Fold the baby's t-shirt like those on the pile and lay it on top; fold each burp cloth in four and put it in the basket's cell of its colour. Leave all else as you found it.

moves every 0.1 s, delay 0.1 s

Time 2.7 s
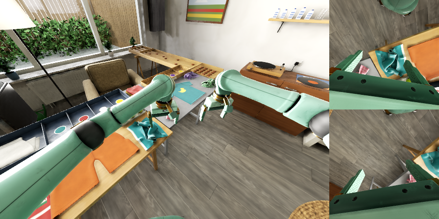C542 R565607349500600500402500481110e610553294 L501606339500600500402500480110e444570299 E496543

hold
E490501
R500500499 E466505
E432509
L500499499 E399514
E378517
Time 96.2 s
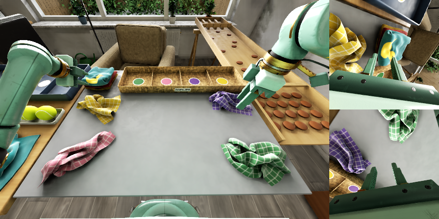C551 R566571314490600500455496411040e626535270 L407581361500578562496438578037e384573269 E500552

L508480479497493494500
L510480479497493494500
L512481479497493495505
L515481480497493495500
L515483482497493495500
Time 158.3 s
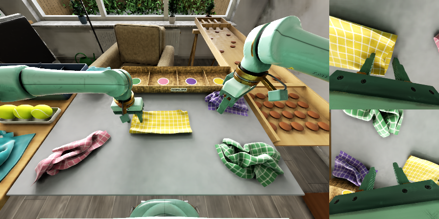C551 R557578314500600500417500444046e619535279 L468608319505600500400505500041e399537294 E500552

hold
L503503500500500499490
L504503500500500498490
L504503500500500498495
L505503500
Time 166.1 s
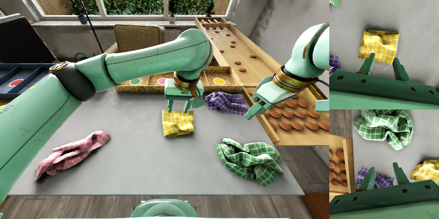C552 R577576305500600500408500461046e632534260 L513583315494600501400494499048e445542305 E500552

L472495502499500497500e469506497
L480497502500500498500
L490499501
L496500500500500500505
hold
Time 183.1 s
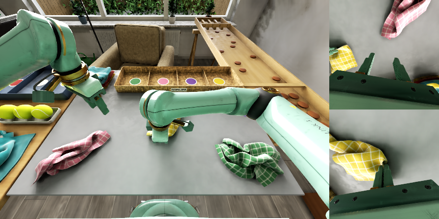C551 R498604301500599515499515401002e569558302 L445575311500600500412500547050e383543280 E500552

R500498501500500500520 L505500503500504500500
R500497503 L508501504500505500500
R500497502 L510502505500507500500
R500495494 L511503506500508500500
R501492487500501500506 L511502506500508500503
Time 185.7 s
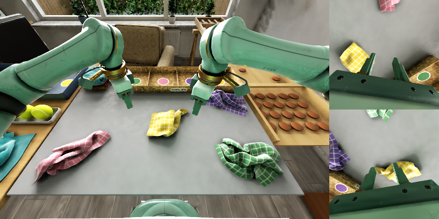C551 R533579315500600500445500416046e601536294 L465581323500600500445500584046e402548295 E500552

R493500503500491500500 L496499500500508500500
R489501504500486500500 L493499500500512500500
R487501505500483500500 L491499500500514500500e492497496
R487501505500482500500 L490499500500515500500e492497496
R486502505501481500500 L491498500500515500500e492497496
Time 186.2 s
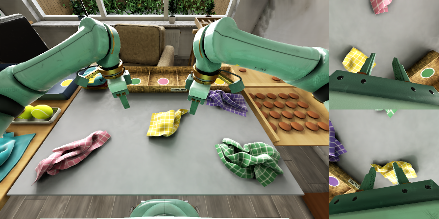C551 R529579316500600499461499408046e597537297 L462580323500600500459500591046e400548294 E500552

R486503505501481500500 L491498500500515500500e493497496
R486503505500481500500 L491498500500516500500e493498495
R487503505500482500500 L491498500500516500500
R487504505501481500503e485514504 L491499500500515500500
R486505505501481500500 L491500500500515500500
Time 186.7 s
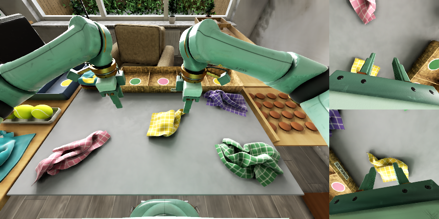C551 R521581320500600499494499400046e589542300 L457580324500600500486500599046e397547291 E500552

R486505504500481500500 L491499500500516500500e494498496
R486505503500481500496 L491499501500516500500e493494496
R486505503500482500500 L491498501500515500500
R487505504501482500500 L491499500500515500500
R487504504501481501500 L491498500500515500500
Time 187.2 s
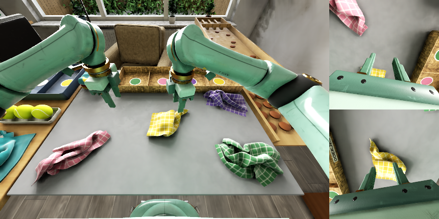C551 R514584322501600499528499404045e580548302 L452580325501600500514500599046e394547289 E500552

R487504503500481501500 L491498500500515500500
R487505502500481500500 L491498500500516500500e494497496
R486506502500482500500e486506501 L491499500500516500500e493494495
R486506502501482500500 L491499500501515501500
R487506502501481500500 L491499500501515500500
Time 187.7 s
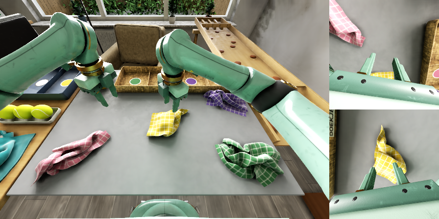C552 R507587324500600499559499419045e573553302 L447579325501600499542500591046e391547287 E500552

R487507502500481500500e486508500 L491499500500515500500
R487508502500482500500e487505500 L490498501500515500500e494497496
R487509502501482500503e487508499 L490498501500515500500e494496495
R486509501501481501500e486511497 L491498500500516500500
R487510501500481501496e486510498 L491499500500516500500
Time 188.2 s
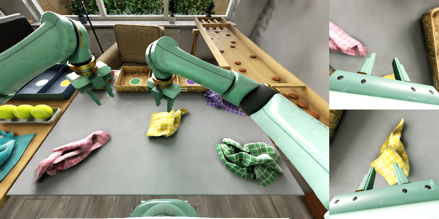C552 R500591325501600500582499443048e565557302 L442578326500600500565500576046e388546284 E500552

R487510501500481500500e487507498 L491499500500515500500e495497496
R487511501500481500500e486509498 L491499500500515500500
R487510501501482500500e485512496 L491498500500515500500
R488510501501482500500 L491499500500515500500e496500496
R490508501500485500500 L493499500500512501500e496496496
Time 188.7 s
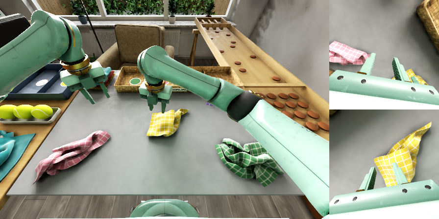C551 R492596326501600500597499475044e558562301 L437578326501600499584500555046e386547282 E500552

R493506500500490500500 L495499500500508501500e497496497
R497503499 L498499500500504500500
hold
hold
hold
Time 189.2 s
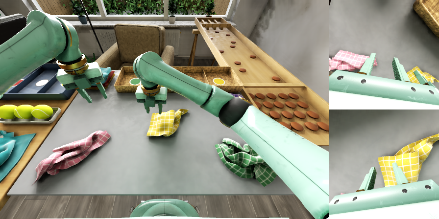C552 R489600326501600500600499490044e554565299 L435578327500600499590500543046e384546281 E500552

R500503500500500500503
R501507501
R501511502500500499495
R502513502
R501515502500500499500
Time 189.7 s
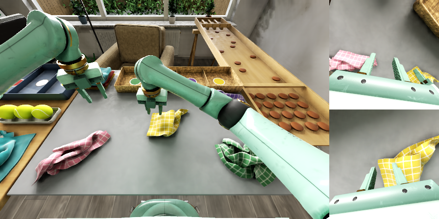C552 R490603327502600500600498490042e553567299 L435578327500600499590500544046e384546281 E500552

R502515503500500499500
R501512502
R501508501501500499494
hold
R501506500500500500492
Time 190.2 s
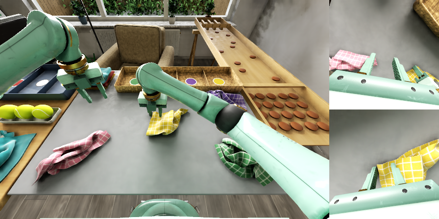C551 R490608329504600500599496490036e552571297 L435578327500600499590500544046e384546282 E500552

R502506500
R503506500500500500496
hold
R502506500500500501494
R503506499
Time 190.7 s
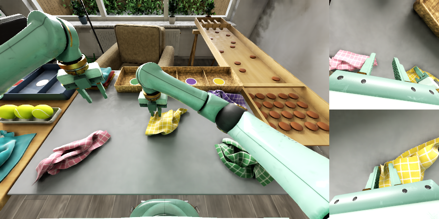C551 R491608329505600500599495490019e552570298 L435578327500600499590500544046e384546281 E500552

R503506499500500501495
hold
R502506500500500500496
R503506500
R503506500501500500497
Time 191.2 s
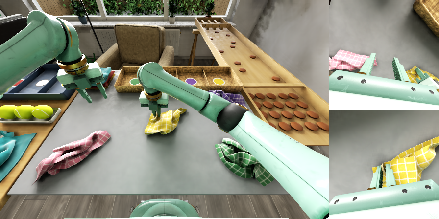C551 R492608329505600499599495491010e553570298 L435578327500600499590500544046e384546281 E500552

hold
R503506499500500500500
R504506499
hold
hold
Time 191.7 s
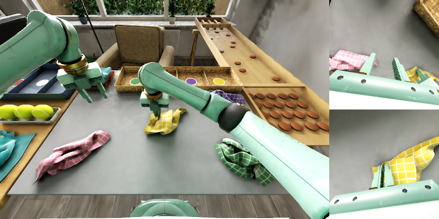C551 R493608328505600500599495491006e554570298 L435578327500600499590500544046e385546281 E500552

R503506500
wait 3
R503499499 L504501500500501500500
R504491498500500501500 L509502500500503500500
R504479496501500502495 L513502499500504500500
R504470493501501503500e516477510 L515502499501504500500
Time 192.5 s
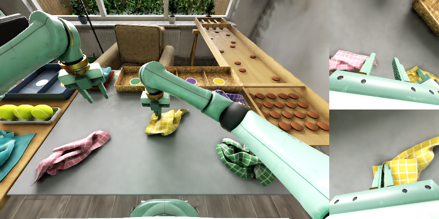C552 R494607328504600499599496491004e556569298 L437579327500600499591500542046e385546282 E500552

R507469491500504503500e519472511 L516503499501504500500
R511471489500507502500e521474509 L517504500500505500500
R515473487500510501500 L517504500500505500500
R518476485499511500500 L517504499500505500500
R520479483499512500500 L517503499500504500500
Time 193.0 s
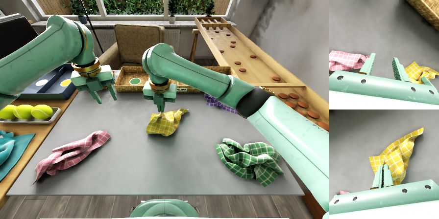C552 R498592323500600501598500482002e566557302 L445580327500600500594500534046e390548286 E500552

R522481482499513500500 L517504499500504500503
R523484481499513500500 L517503499500505500500
R524488481499514499500 L517503499500505500496
R523493480499515499500 L517503500500505500500
R522497480499516500500 L516504500500504500500
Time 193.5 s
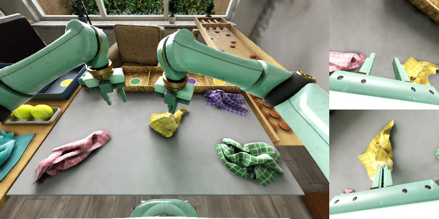C551 R509583314500600501592500460002e579546302 L454582327500600500596500526045e396549290 E500552

R521499480499517500500 L516504500500504500500
R521501480499518500500e522495492 L517504500500505500500
R520503481500517499500e521497492 L517504499500505500500
R519504481500516499500 L516504499500504500500
R516504485499513500500 L512503499501503499500
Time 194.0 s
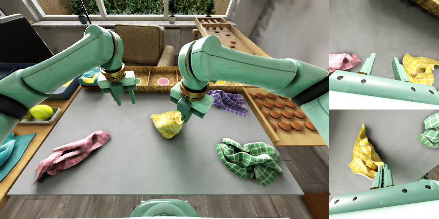C551 R520584305500600501576500435002e592543299 L463585327499600499598501518045e402551294 E500552

R511503489499510500500 L509501499501502499500
R505502494 L505500499500502500500
hold
L500500500500500500500
hold
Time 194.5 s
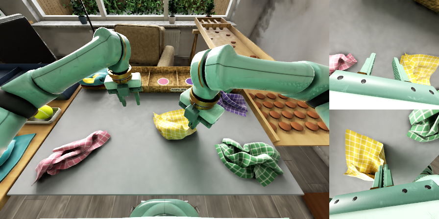C551 R525585300500600500566500425002e597542296 L467586327500600499599500514045e405552296 E500552

hold
hold
hold
L505500499500497500503
L512500499500493500497
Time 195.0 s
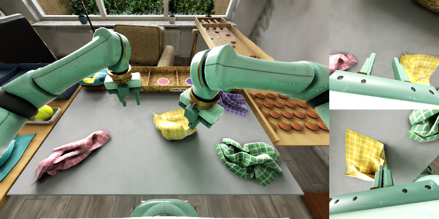C552 R525585300500600500566500425002e597542296 L467586327500600500599500515045e405552296 E500552

L521501498500488500500
L526504498500485500497
L526506499500484500500e520502508
L523508499501484500500
L521510499501483500500
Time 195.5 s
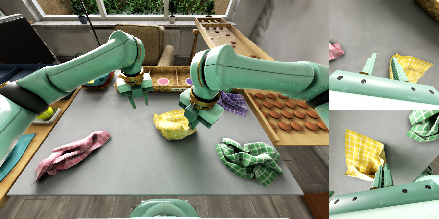C551 R525585300500600500566500425002e597542296 L477587326500600499594501535040e413551299 E500552

L519511498500483499497
L516512498500484499507
L513513499500484500500
L510515499500485500500
L507517500500487500500
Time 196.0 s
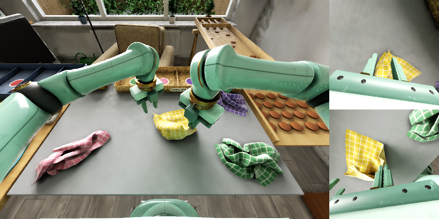C551 R525585300500600500566500425002e597542296 L486594325500600499579501561037e420553301 E500552

L505521499501492500500
L504524499501497500503
L502520499
L501514500500500499496e501515496
L500507500e501510497
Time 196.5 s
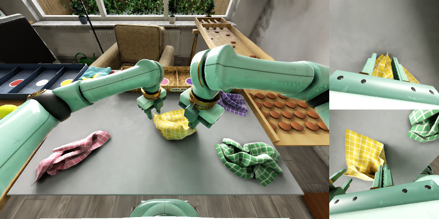C552 R525585300500600500566500425002e597542296 L489604325500600500570501571040e423559300 E500552

hold
hold
hold
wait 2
L500499499500500500488
hold
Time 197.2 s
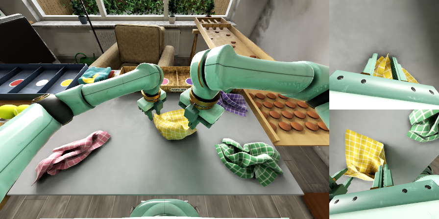C551 R525585300500600500566500425002e597542296 L489606325500600500570500571036e423562299 E500552

hold
hold
L500500500500500500488
hold
hold
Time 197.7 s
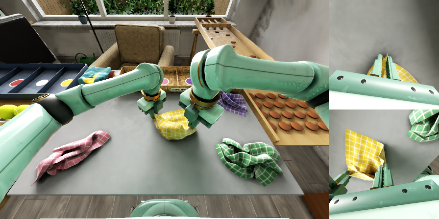C551 R525585300500600500566500425002e597542296 L489607325500600499570500571012e423562299 E500552

L500499499
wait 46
L500499500500500500494
L500499500500500500494
hold
L500500499500500500495
hold
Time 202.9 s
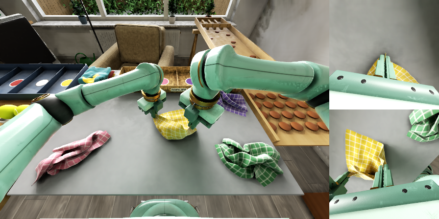C551 R525585300500600500566500425002e597542296 L489606325500600499570500571002e423562299 E500552

hold
hold
hold
R498493501500503500500 L497486501501498500500
R496487502500505500500 L494473502501496500500
R494483504500505500500 L493467502500495500500
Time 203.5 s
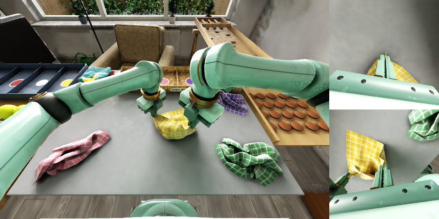C552 R525583300500600500564500423002e596541296 L488603326500600500569499572002e422560300 E500552

R495484505500505500500 L493468502499495500500
R496483507500505500500 L493469504499494500500
R496483509500505500500 L493469504500494500500
R496483509500505500500 L492469504500494500500
R497483510501506500500 L492469504500494500500
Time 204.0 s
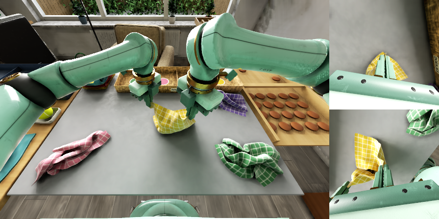C551 R522575304500600500557499418002e594533298 L484587328501600500562500579002e419547302 E500552

R498481512503507501500 L493469505503493499500
R499480514505508502500 L493469507506491498500e492482498
R499479516507508503500 L491468507508490498500e490484497
R499478519507508502500 L491467508508490498500e490482496
R499478521507508502500 L490468508508491497500
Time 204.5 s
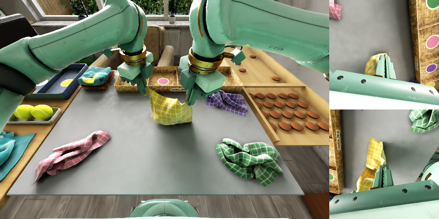C551 R522565312498600507546507411002e593525297 L480570331503600509549491587002e415536301 E500552

R498478522507509502500e496492500 L490469509508491497500
R498478523507509503500e496493500 L489470509508490497500
R499479524507508502500 L490472510508490497500
R500480523508508502500 L490474510508490497500
R499481523508509503500 L491477510508490497500
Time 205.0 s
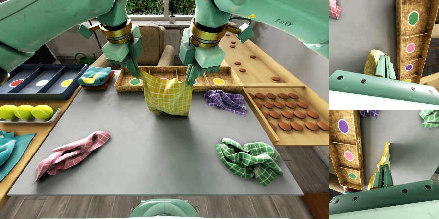C551 R521554324496598519531519407002e591520297 L475555336505597524533476591002e409527298 E500552

R499483523508509504500 L491479510507490496500
R498483524508509505500 L491480511507490495500
R497484524508509505500 L491482511506491495500
R497485524508510505500 L492483511506491495500
R498487525509510505500 L492484511507490495500
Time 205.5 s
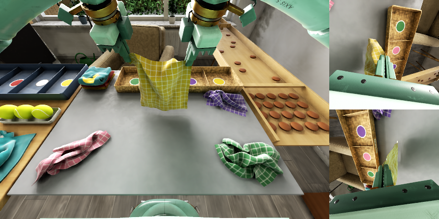C551 R520545337494594533514534407002e590517297 L470545342508593536514463592002e406522296 E500552

R498487525509510505500 L493485511507491495500
R497487525509510505500 L493487512506491494500
R497488524508509505500 L493489512506491494500
R498493515505505503500 L495494507504494497500
R499497505 L499497502502498499500
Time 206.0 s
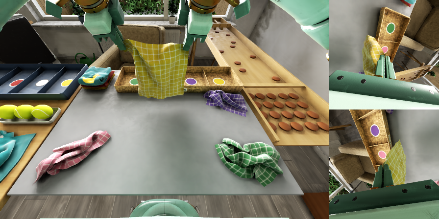C552 R519539349493588547495546412002e586517298 L467539348510588547495453588002e403522294 E500552

hold
hold
hold
L500500499
hold
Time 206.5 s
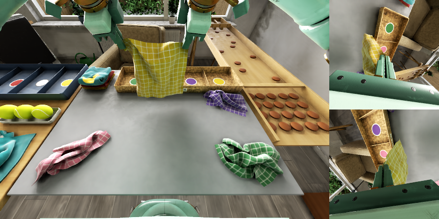C552 R519539350493588548494547412002e586517298 L467539348510587548495452588002e403522294 E500552

L499500498
hold
hold
hold
hold
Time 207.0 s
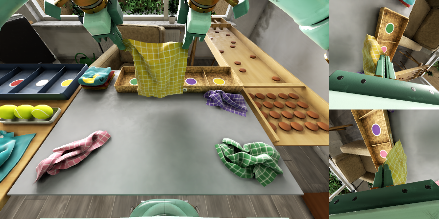C552 R519539350493588548495547412002e586517298 L466539348510587548495453588002e403522294 E500552

hold
hold
hold
hold
hold
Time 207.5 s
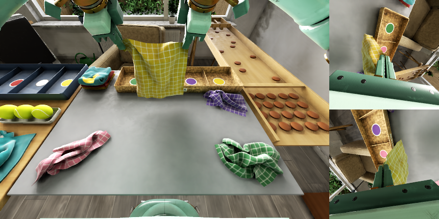C552 R519539350493588548495547412002e586517298 L466539348510587548495453588002e403522294 E500552

hold
hold
hold
hold
hold
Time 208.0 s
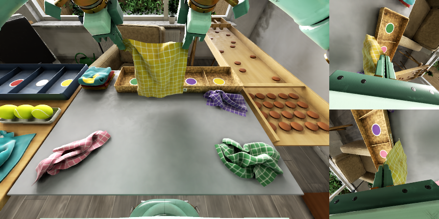C552 R519539350493588548495547412002e586517298 L466539348510587548495453588002e403522294 E500552

hold
hold
hold
hold
hold
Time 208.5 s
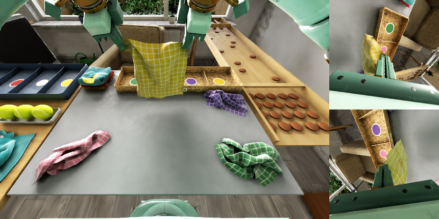C552 R519539350493588548495547412002e586517298 L466539348510587548495453588002e403522294 E500552

hold
hold
hold
hold
hold
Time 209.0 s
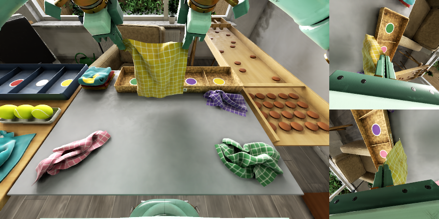C552 R519539350493588548495547412002e586517298 L466539348510587548495453588002e403522294 E500552

hold
hold
R501501502e499506502 L497501502500500496500
R501504505 L493504505500500493500
R501506505 L491506505500500491500
R501506503 L492507503500500490500
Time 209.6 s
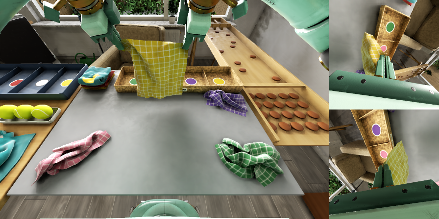C552 R519540351493588547495547412002e585519299 L465540349515587547492453588002e401524293 E500552

R502507500 L494507501500500490500
R501508499 L496508499500500491500
R501510497 L497510497500500494500
R502512494499501500500 L498512494499500497500
R502515489498501500500 L499514489498500498500
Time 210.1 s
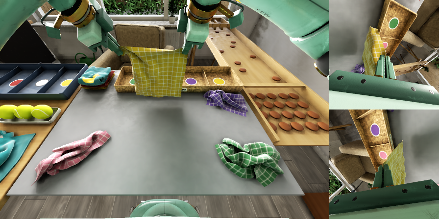C552 R520544351492588547494547412002e587522299 L463545349528584547485455588002e394533290 E500552

R502517485497500500500 L499516486498500498500
R502517483 L498516484498501498500
R502517482497500499500 L499516482497501498500
R502516481496500499500 L499516480496501498500
R501516480495500500500 L498516479495501499500
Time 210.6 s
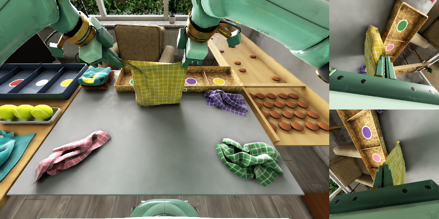C551 R520553343492590543495543410002e590525298 L463553341532584543485459590002e390538287 E500552

R501516478494500500500 L498515477494502500500
R502516476494500499500 L498515475494502501500
R502515474494500499500 L498515474494502501500e492506492
R501515472494500499500 L498514473495502500500
R501516472494500499500 L499514472494502500500
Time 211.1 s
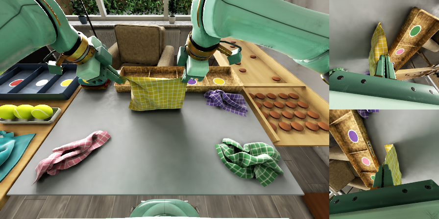C551 R519561331491593535495535406002e593526297 L462561330533588534488468594002e385541282 E500552

R502515473494500499500 L499514472494502500500
R502515473493500500500 L499515473494502501500
R501515474493500500500 L499514474494502501500
R501515475493499499500e502507500 L499514475494502501500
R501515476493499499500 L499515476493502501500
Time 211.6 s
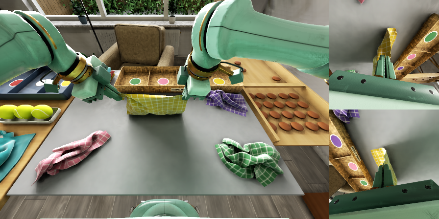C551 R519569318490596525496525403002e595528297 L462569316534591525491477597002e381543278 E500552

R501515476493500499500 L498515476493502502500
R501515477493500500500 L498514477493502502500
R501515477493499500500 L499514478493502502500
R501515478492499499500 L499514478493502501500
R501515478492499499500 L499515478493503501500
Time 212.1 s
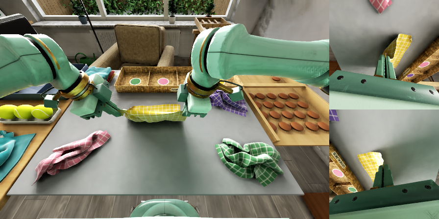C551 R519577306490599513497513401002e596531297 L462577305532594513495488599002e379544276 E500552

R501514478493500500500 L499515478493503502500
R501513478493500500500 L499513478493502502500
R501513478493499499500 L499512478493502502500
R501513478492499499500 L499512478493502502500
R501512478492499500500 L499512478492502503500
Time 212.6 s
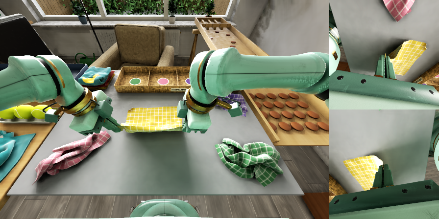C551 R519584295490600501499501400002e596535297 L462584294530595501499500600002e378547274 E500552

R501512479493500500500e500513500 L499512478492502503500
R501511479493500500500 L500511479493503503500
R501510479493499500500 L499511479493503502500
R501510480493499500500 L499510480493502502500
R501507487495499499500 L499506487
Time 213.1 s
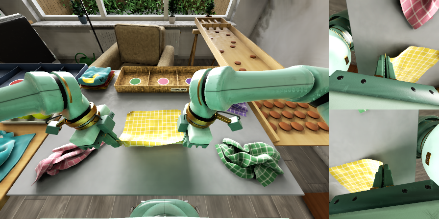C552 R519590285489599488500488401002e596541297 L462590283526596487503512599002e379548274 E500552

hold
hold
R501499499 L500499499
hold
R501496502 L500496502
R501488510 L499487510
